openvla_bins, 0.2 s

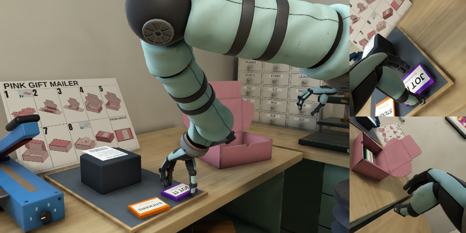R 484 -25 1068, -38 85 37, -89 -44 10, 36, tips 13 15 105, 18 63 106, 4 63 105. L 12 169 710, 0 99 17, 74 12 -66, 64, tips 12 -1 104, 18 -78 105, 4 -78 105. Base. Camera 1118, 1 -98 -17

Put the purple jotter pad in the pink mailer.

128 128 128 128 128 128 113 128 128 128 128 128 128 128 128 128 128 129 128 128 128 128 204 128 128 128 128 128 128 128 128 128 128 128 128
